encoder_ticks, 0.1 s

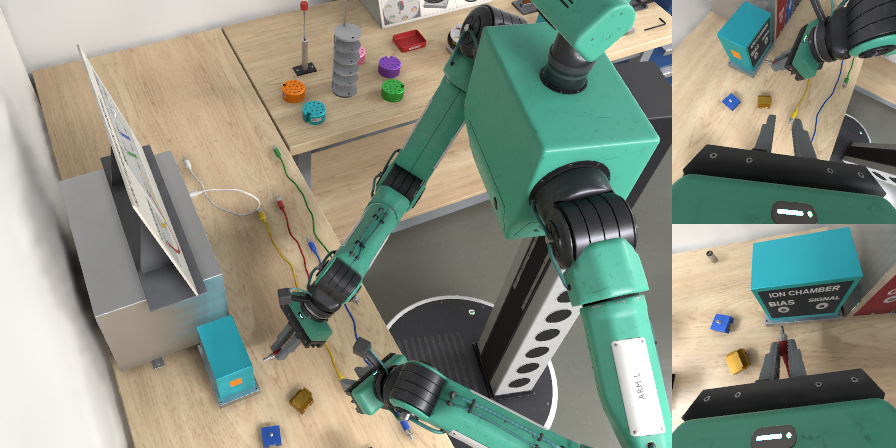R joints 24 -8 -53 87 -8 -74 36, 570 171 66, 60 24 -76, 35 -94 -1, 12. L joints -9 66 -4 128 77 -59 -25, 446 305 177, 34 -52 -78, -84 -54 -1, 25. Torso joints 779. Base. Camera 611 824 1327, -13 -60 -79, -99 17 4
2321,1956,1446,3036,1961,1209,2458,12,1946,2797,1998,3509,2923,1382,1767,25,779,0,0,2048

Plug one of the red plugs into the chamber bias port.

2351,1948,1417,2998,1939,1191,2553,0,1945,2797,1999,3510,2923,1382,1767,25,779,0,0,2048
